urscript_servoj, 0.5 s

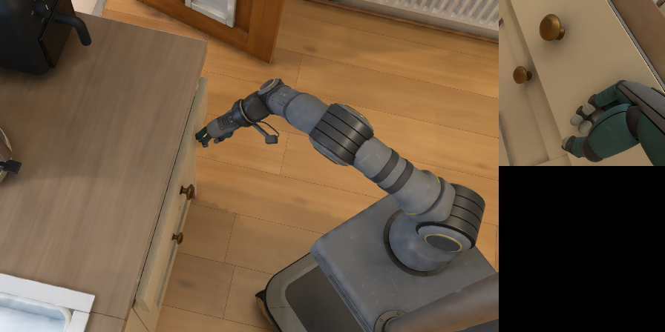R joints -35 61 -30 92 -73 -57 40, 525 217 17, 16 16 -97, 24 95 19, 15, tips 13 26 105, 18 53 106, 3 53 105. Torso joints 537. Camera 32 542 1249, 29 -27 -92, -54 -84 8
servoj([-0.6042, 1.0654, -0.5186, 1.6051, -1.2751, -0.9902, 0.6992])
rq_move(209)
set_thumb([0.013, 0.026, 0.105])
set_index([0.018, 0.053, 0.106])
set_middle([0.003, 0.053, 0.105])
set_torso([0.537])

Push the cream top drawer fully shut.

servoj([-0.6041, 1.0922, -0.5122, 1.5345, -1.2882, -0.9703, 0.7499])
rq_move(204)
set_thumb([0.013, 0.025, 0.105])
set_index([0.018, 0.053, 0.105])
set_middle([0.003, 0.055, 0.106])
